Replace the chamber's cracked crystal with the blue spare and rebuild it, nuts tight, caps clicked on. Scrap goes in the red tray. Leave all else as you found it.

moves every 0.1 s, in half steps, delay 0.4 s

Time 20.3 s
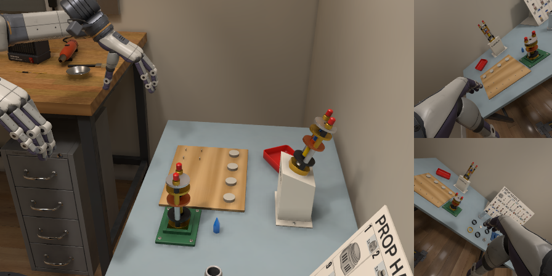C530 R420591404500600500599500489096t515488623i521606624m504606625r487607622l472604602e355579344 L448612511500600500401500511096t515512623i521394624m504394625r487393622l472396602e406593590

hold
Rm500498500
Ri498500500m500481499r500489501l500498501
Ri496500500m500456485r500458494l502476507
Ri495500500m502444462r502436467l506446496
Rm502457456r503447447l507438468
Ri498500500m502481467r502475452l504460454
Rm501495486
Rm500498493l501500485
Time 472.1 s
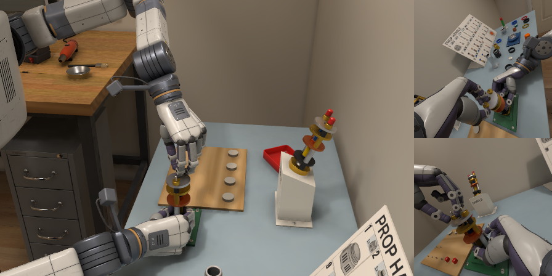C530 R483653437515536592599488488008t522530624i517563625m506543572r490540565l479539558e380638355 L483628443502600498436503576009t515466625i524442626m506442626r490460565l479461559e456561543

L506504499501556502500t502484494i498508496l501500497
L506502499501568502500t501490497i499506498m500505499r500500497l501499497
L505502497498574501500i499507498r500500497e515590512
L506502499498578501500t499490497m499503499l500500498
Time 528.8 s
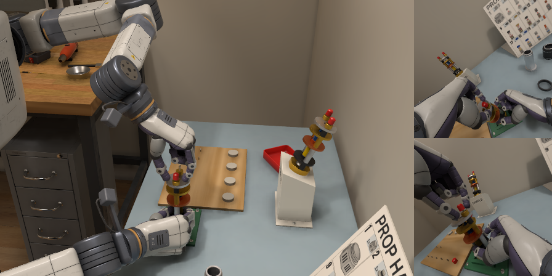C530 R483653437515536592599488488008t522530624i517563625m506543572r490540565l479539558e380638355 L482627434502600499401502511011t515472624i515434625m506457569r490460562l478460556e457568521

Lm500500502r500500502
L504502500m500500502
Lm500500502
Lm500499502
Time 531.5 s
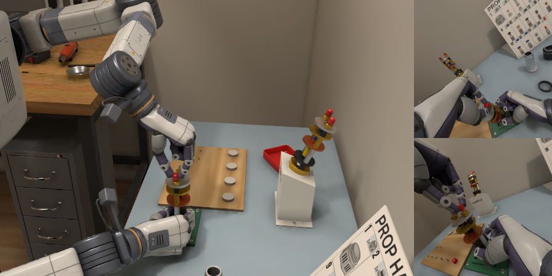C530 R483653437515536592599488488008t522530624i517563625m506543572r490540565l479539558e380638355 L482625434502600499401502511001t515465624i516442625m507456567r490460559l479459553e457567521

L504510498
L504510498t501491497i502510497r499498499
Lt501489497i502512496
Lt501487496i502513495
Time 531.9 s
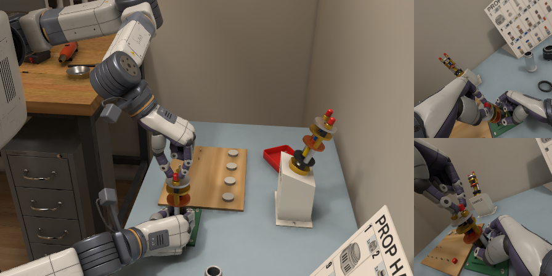C530 R483653437515536592599488488008t522530624i517563625m506543572r490540565l479539558e380638355 L482625434502600499401502511000t515464624i516442625m507456564r490459557l478458551e457568521

Lt502486495i503515494
Lt502484494i503517493
Lt503480492i504521491
L504512498t504473488i504527486
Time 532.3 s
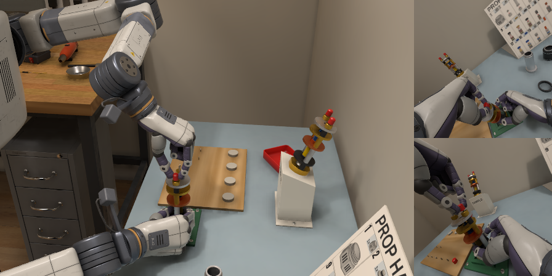C530 R483653437515536592599488488008t522530624i517563625m506543572r490540565l479539558e380638355 L482626434502600499401503511000t515464624i516443626m507455563r490457556l478458551e457568521

L505514497t505472487i506528485e499498498
L505516497t505472487i506529485
L504518498t506472487
L503518496t508474488i505526487
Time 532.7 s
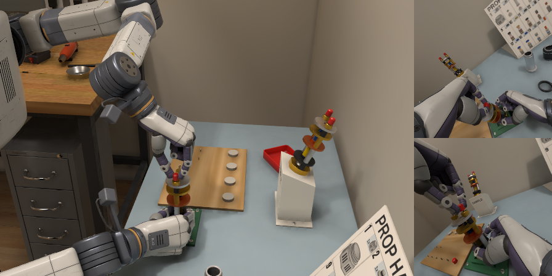C530 R483653437515536592599488488008t522530624i517563625m506543572r490540565l479539558e380638355 L482626434502600499401503511000t514463624i516443625m507455563r490457556l478458551e457568521

L499514494t507484492
hold
Lt505507505i498490503m499501512r501503510l501503509
R499528503 Lt506506505
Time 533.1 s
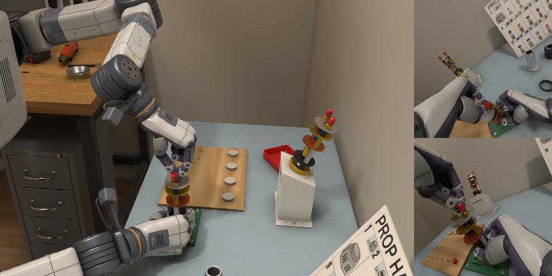C530 R483653437516536592599488488008t522529624i517562625m506543572r490540565l479539558e380638354 L483627435502600499401503511000t511452619i517451622m507455563r489457556l478458551e457568521

hold
Lt506499500i501504499m500500502l500500502
Lt506496499i501508498m500500498r500500499l500499498
L503506496t506495498i501510497m500500497r500500497
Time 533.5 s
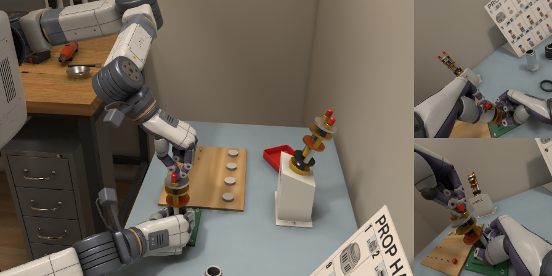C530 R483653437516536592599488488008t522530624i517562625m506543572r490540565l479539558e380638355 L483628435503600499401503511000t509454621i517448624m506456568r490459560l479460555e457568521

L504502500t506494498i501510497m500500497l500500497
L505500504t506493498i502510497m500500497r500500497l500500497
L505500504t505495499i501507498m500500497r500500497
L505498504t504498500i501504499m500500497l501499498
